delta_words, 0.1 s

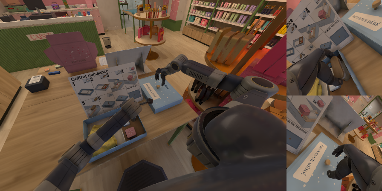R 125 469 551, 0 100 0, -41 0 91, 58, tips 15 10 124, 24 83 126, 6 83 125, -10 41 66, -22 39 60. L -81 544 333, 0 100 -1, 41 0 -91, 83, tips 15 1 124, 23 -98 125, 6 -95 125, -10 -43 56, -22 -42 51. Base. Head -26 49. Camera 616, 0 75 66, 100 0 0

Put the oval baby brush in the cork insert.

R right 0 close 1t500500500i500500500m500500500r500500499l500500500 L left 1 down 9 near 2 tipaway 0 close 15t501483501i498510501m501507500r500501500l501500500 B500500500
